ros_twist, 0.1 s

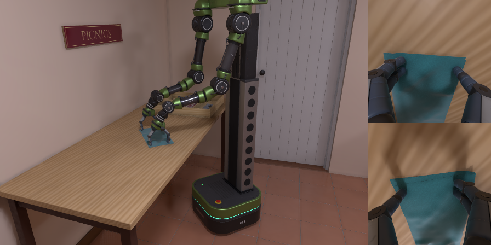R 548 -174 17, 0 0 -100, -100 10 0, 95, tips 0 -56 146, 12 55 147, -12 55 147. L 577 109 17, 0 0 -100, 99 -10 0, 95, tips 0 57 145, 12 -56 146, -12 -55 146. Base. Camera 1088 1643 726, -38 -86 -34, -91 42 -3

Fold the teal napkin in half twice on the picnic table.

right_twist: {linear: {x: 0.002, y: -0.020, z: 0.003}, angular: {x: 0.00, y: 0.00, z: 0.00}}
right_gripper: {position: 0.094}
right_thumb: {thumb_x: 0.000, thumb_y: 0.000, thumb_z: 0.000}
right_index: {index_x: 0.000, index_y: 0.000, index_z: 0.000}
right_middle: {middle_x: 0.000, middle_y: 0.000, middle_z: 0.000}
left_twist: {linear: {x: -0.001, y: 0.006, z: -0.004}, angular: {x: 0.00, y: 0.00, z: 0.00}}
left_gripper: {position: 0.095}
left_thumb: {thumb_x: 0.000, thumb_y: 0.000, thumb_z: 0.000}
left_index: {index_x: 0.000, index_y: 0.000, index_z: 0.000}
left_middle: {middle_x: 0.000, middle_y: 0.000, middle_z: 0.000}
cmd_vel: {linear: {x: 0.000, y: 0.000}, angular: {z: 0.00}}
